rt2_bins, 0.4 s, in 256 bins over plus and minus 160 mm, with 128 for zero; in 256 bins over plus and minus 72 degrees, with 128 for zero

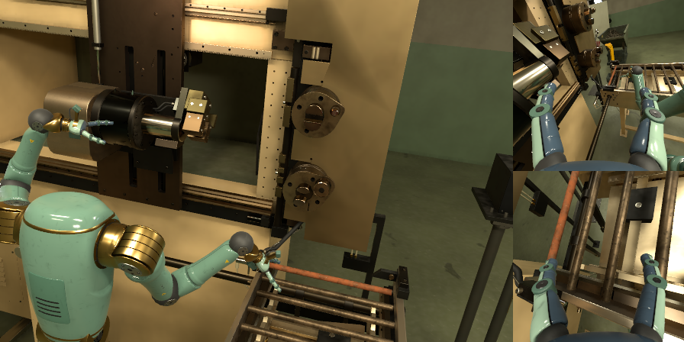R 336 -448 993, 38 -59 -71, -92 -26 -29, 83, tips 0 -50 96, 0 49 97. L 310 82 1355, 36 -92 -14, -91 -32 -26, 83, tips 0 50 96, 0 -49 97. Camera -715 -600 1754, 90 21 -38, 26 -96 8

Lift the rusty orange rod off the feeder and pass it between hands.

0 169 108 123 128 128 128 66 128 139 128 128 117 128 128 128 128 128 128 128 0 128 128 128 128 128 128
